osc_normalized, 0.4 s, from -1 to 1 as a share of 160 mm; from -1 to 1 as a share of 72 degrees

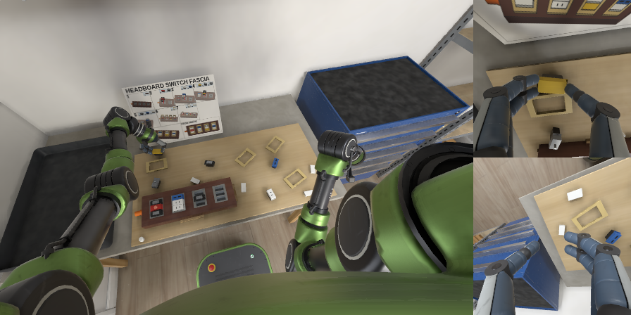R 338 -463 201, 16 -19 -97, 25 96 -14, 38, tips 0 -28 145, 12 27 146, -12 27 146. L 687 244 54, 0 0 -100, -22 -98 1, 39, tips 0 28 145, 12 -28 146, -12 -28 146. Base. Head -14 59. Camera 100 -16 833, 50 -12 -86, -24 -97 0

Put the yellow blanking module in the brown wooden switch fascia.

[0.000, 0.000, 0.000, 0.000, 0.000, 0.000, 0.40, 0.000, 0.000, 0.000, 0.000, 0.000, 0.000, 0.000, 0.000, 0.000, -0.161, -0.089, 0.320, 0.004, -0.027, 0.022, 0.60, 0.000, 0.036, 0.006, 0.000, -0.029, 0.004, 0.000, -0.029, 0.004, 0.000, 0.000, 0.000, 0.000, 0.000]
